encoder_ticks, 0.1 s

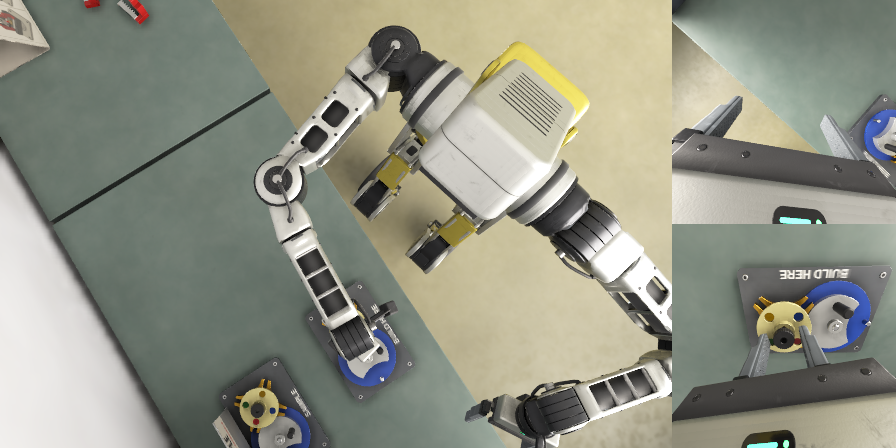R joints 88 1 -89 74 -93 90 -106, 452 61 76, 0 0 -100, 2 100 0, 42. L joints -14 79 22 127 -113 86 49, 391 406 124, 42 13 -90, 29 -96 0, 110. Torso joints 395. Base. Camera 416 -24 1115, -10 -8 -99, -69 72 1
3044,2062,1033,2891,993,3073,843,42,1893,2951,2301,3491,757,3022,2602,110,395,0,0,2048

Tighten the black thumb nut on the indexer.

3046,2062,1030,2892,997,3070,610,42,1893,2951,2301,3492,757,3022,2602,110,395,0,0,2048
